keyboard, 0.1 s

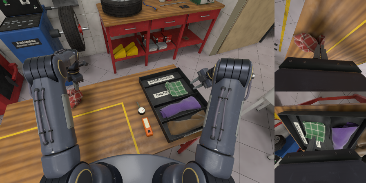R 372 638 548, -40 89 20, 31 34 -89, 30. L -388 632 519, -17 97 -18, 76 2 -64, 2. Base. Head 0 52. Camera 756, 0 79 61, 100 0 0

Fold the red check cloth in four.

L> d3 r12 s4 i1 q3 l1 x2
